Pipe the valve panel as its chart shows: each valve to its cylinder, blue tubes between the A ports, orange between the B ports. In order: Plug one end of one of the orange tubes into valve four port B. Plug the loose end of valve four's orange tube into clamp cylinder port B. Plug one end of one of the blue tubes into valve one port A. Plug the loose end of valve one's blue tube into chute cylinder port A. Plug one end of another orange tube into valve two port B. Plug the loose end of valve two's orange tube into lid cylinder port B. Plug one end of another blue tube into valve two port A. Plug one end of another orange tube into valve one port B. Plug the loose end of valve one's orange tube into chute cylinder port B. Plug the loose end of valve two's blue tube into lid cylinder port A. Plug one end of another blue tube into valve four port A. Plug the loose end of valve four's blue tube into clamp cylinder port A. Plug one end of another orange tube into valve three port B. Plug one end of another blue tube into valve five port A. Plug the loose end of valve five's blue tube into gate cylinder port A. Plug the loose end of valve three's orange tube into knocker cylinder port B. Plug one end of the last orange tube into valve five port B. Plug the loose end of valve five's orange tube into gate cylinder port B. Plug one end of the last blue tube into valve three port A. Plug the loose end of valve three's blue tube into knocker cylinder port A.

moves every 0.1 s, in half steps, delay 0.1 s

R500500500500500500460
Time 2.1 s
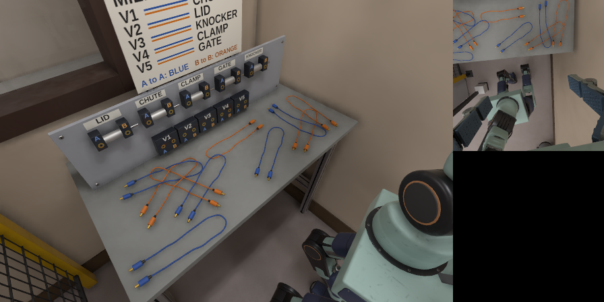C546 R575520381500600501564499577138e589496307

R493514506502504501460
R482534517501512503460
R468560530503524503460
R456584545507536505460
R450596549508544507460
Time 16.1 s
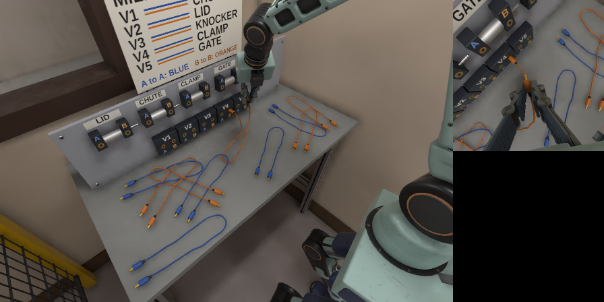C546 R510605412489591540596499527012e574502330

R416478479497436501500e512506524
R410492502497440501500e502520553
R427512526499460502500
R445524538501480503500
R467522534
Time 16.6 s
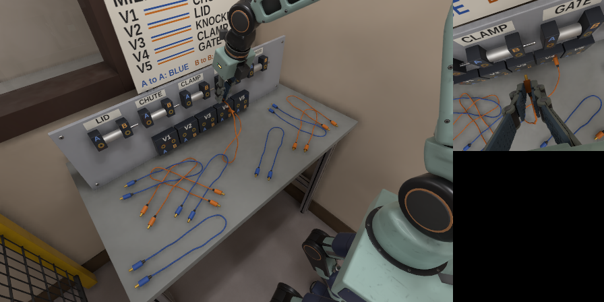C546 R490604414474591531576499565012e572507341

R482514523
R491508511500500500500
hold
hold
hold
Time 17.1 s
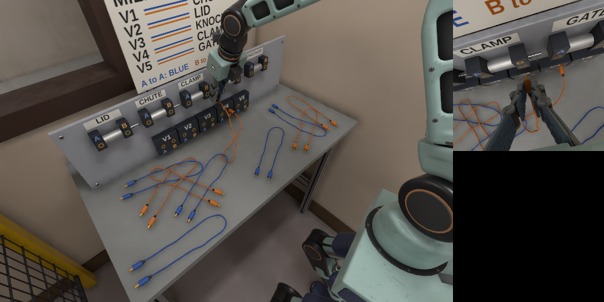C546 R487606417473591531576500566012e570510345

R492498510500502500500
R484498517
R484500517503502499500
R488498514
R488498514
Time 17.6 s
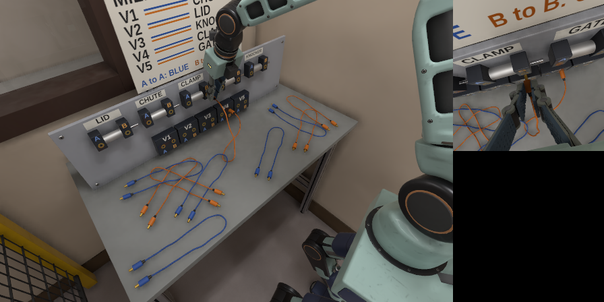C546 R484606420474591533576499564012e567512347

R487498516
R483496521
R482496523
R483496521
R487498516
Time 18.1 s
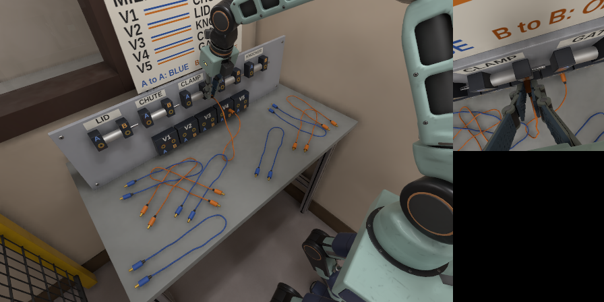C546 R482606423476592531577499564012e565515350

R496500505
R504500495
R507500494
hold
R504498495498500499500
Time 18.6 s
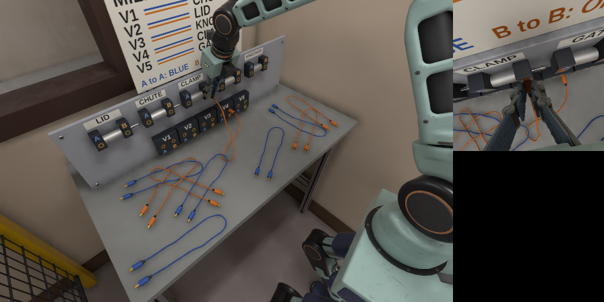C546 R482606422473590533576499565012e566513348

hold
R504500495498500499518
hold
R503498497
hold
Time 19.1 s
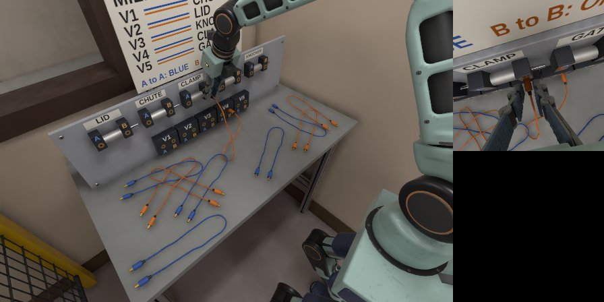C546 R483606422474591532576499565030e566513348

R500500500
R503500497
R506498492
R517488479
R527476461500498500500
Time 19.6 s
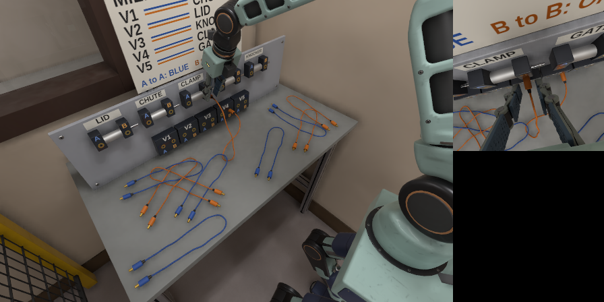C546 R485605420474591532576499565030e568511346

R521464428500486500500
R502464401500474500500
R461478400498466499500
R423492408498462499500e490504503
R400504416498460499500
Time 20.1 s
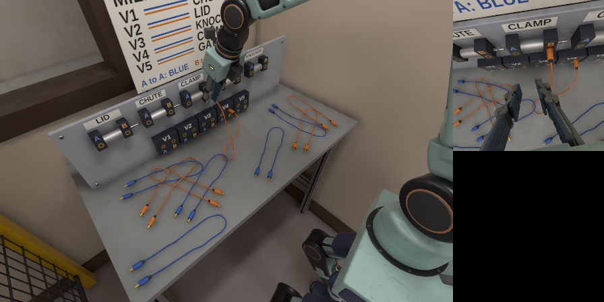C546 R479598396466591525558499581030e573505336

R394506420498458499500
R390506420498458499500
R392506421500460500500
R395506423500460500500
R395506423499458502500
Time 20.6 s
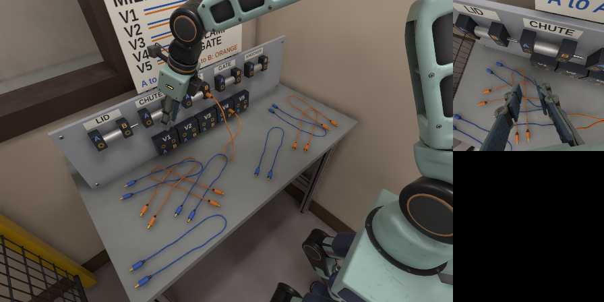C546 R450600374461591511523499597030e558513344

R395510425499460502500
R397516425499460502500
R405540431499460502500e424570523
R417568440499460502500e426580524
R439598458499460502500
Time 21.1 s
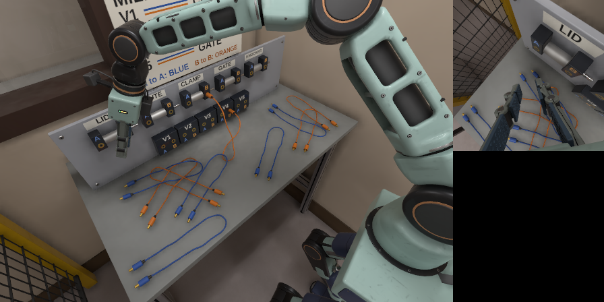C546 R423609355461592494484500599030e537532349

R463614474501462503500
R480600490501470503500
R492580494499476502500
R494558498499486502500
R497538501
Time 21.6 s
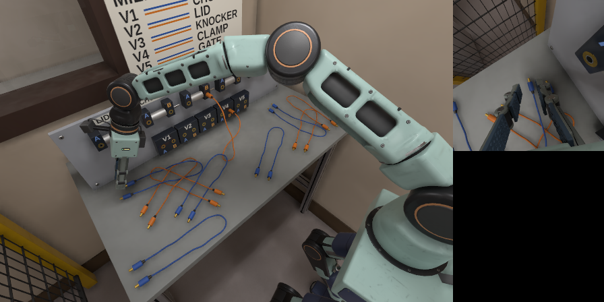C546 R417634351463592484459500591030e528549354

R500518500
hold
R502500501500500500500
R500498500
hold
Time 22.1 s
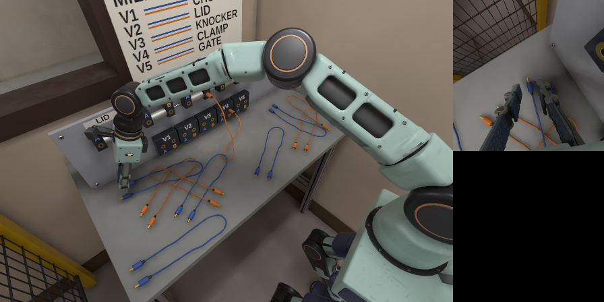C546 R417636351463591484459499591030e527550355

R500502500
R500520500499498502500
R503538499499494502500
R501544498
R500542500
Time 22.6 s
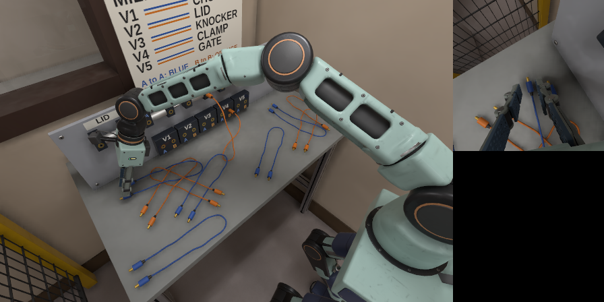C546 R417641351463591482456499590030e527552356

R500536500
R500526500
R500512500
hold
hold
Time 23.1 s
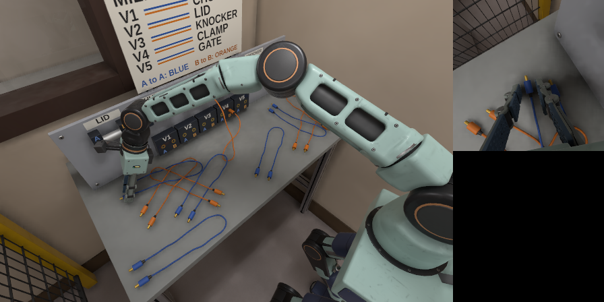C546 R417648351463591482456499590030e526556357

R500500500500500500470
hold
hold
hold
hold
hold
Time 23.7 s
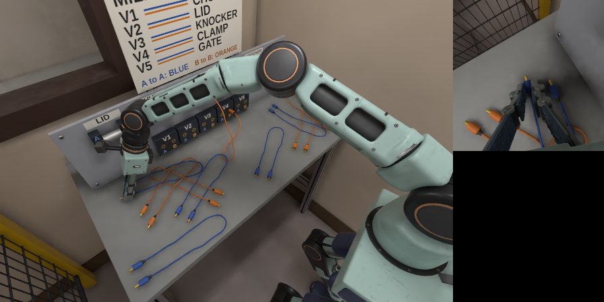C546 R417648351463591482456499590012e526556357

R504488495
R512466486
R524436479500514500500e531436493
R537414474500538500500
R551410486501556498500
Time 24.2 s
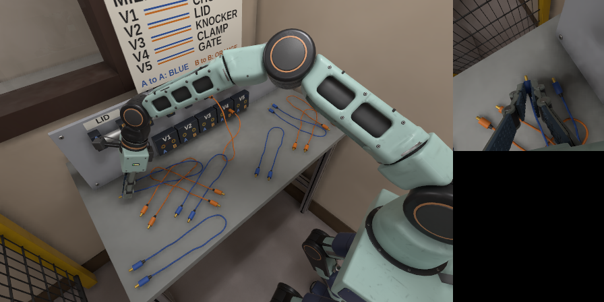C546 R421638347461591486464499593012e532541354

R563420511499564497500
R570444541499566497500
R573466564499568497500
R571484579499568497500
R568498588500570496500
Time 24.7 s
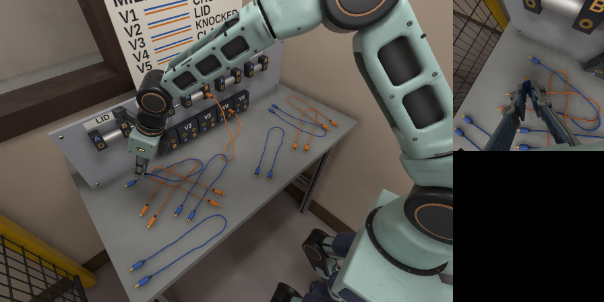C546 R439622356460591511526500597012e545517337

R552516588500568496500
R534534592501568498500
R512546583503554499500
R490552561503530499500
R480548539503512499500e465542522
